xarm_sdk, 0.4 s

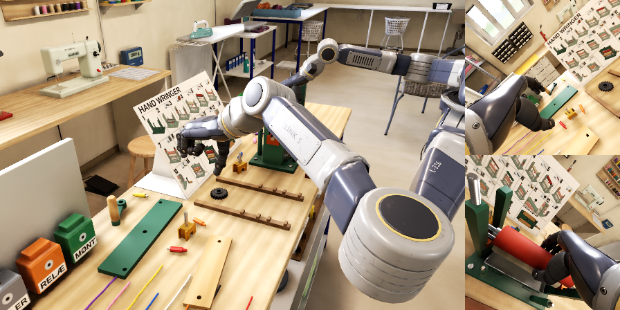R 658 -191 159, -1 4 -100, 95 30 0, 45, tips 15 16 125, 21 76 126, 4 76 126, -12 76 122, -27 75 109. L 534 359 235, 26 1 -97, -96 -8 -26, 67, tips 15 -7 125, 24 -87 126, 6 -90 126, -10 -40 66, -21 -39 60. Base. Camera 61 836 600, 56 -68 -47, -77 -63 0
right.set_servo_cartesian([657.9, -190.8, 158.5, 179.9, -2.3, 107.6])
right.set_gripper_position(399)
right.move_thumb(14.5, 16.1, 124.5)
right.move_index(21.2, 76.2, 125.7)
right.move_middle(3.9, 76.1, 125.7)
right.move_ring(-12.3, 76.4, 121.8)
right.move_little(-26.7, 74.9, 108.8)
left.set_servo_cartesian([533.7, 359.4, 235.4, -165.0, -0.7, -85.6])
left.set_gripper_position(594)
left.move_thumb(14.7, -6.7, 124.7)
left.move_index(23.6, -87.2, 125.9)
left.move_middle(5.8, -90.3, 125.5)
left.move_ring(-10.0, -40.1, 66.0)
left.move_little(-21.0, -39.3, 59.9)
base.move(0.0, 0.0, 0.0)

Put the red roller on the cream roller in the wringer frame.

right.set_servo_cartesian([650.9, -196.8, 211.7, 179.2, -2.0, 106.8])
right.set_gripper_position(578)
right.move_thumb(14.5, 6.6, 124.6)
right.move_index(21.2, 86.4, 125.6)
right.move_middle(3.9, 85.6, 125.7)
right.move_ring(-12.3, 85.9, 121.8)
right.move_little(-26.7, 85.8, 109.8)
left.set_servo_cartesian([579.5, 362.6, 151.4, -176.3, -0.2, -80.2])
left.set_gripper_position(308)
left.move_thumb(14.6, -23.2, 124.9)
left.move_index(23.6, -69.7, 126.0)
left.move_middle(5.8, -70.4, 125.6)
left.move_ring(-9.9, -40.0, 65.8)
left.move_little(-20.8, -39.4, 59.9)
base.move(0.0, -0.1, 0.0)
